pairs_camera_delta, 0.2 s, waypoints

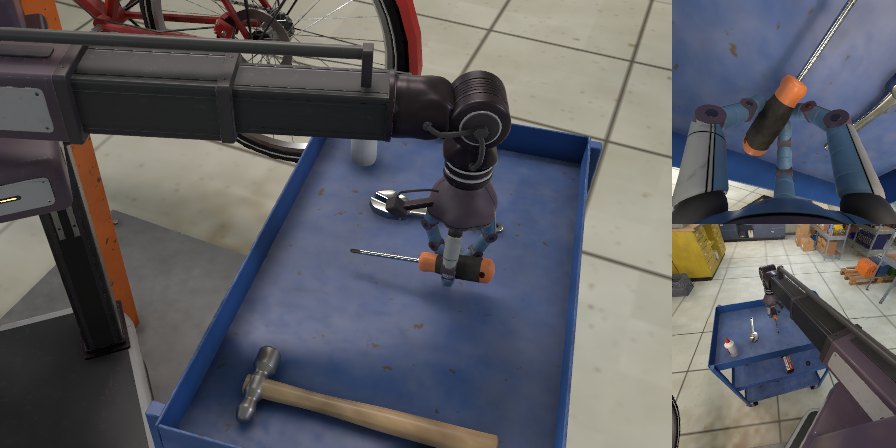R 160 50 1028, -1 73 68, 29 -65 70, 24, tips 0 -32 147, 11 7 144, -12 8 145. Camera 1591, 1 -73 -68

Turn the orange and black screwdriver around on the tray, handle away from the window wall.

position x=+0 y=+0 z=+1 rotation rx=+0.0 ry=-0.4 rz=+0.0 grip=-15 thumb thumb_x=+0 thumb_y=+15 thumb_z=-5 index index_x=-2 index_y=-10 index_z=-3 middle middle_x=-1 middle_y=-8 middle_z=-1
